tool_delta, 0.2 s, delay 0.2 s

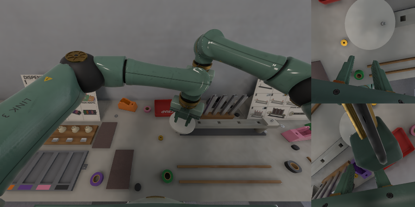R 176 329 377, 0 100 0, -90 0 43, 37. L 113 387 253, 0 100 0, 91 0 -42, 37. Base. Head 0 47. Camera 593, 0 73 68, 100 0 0

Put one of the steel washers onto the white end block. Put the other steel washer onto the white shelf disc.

R500500500 L500500500 B515455500
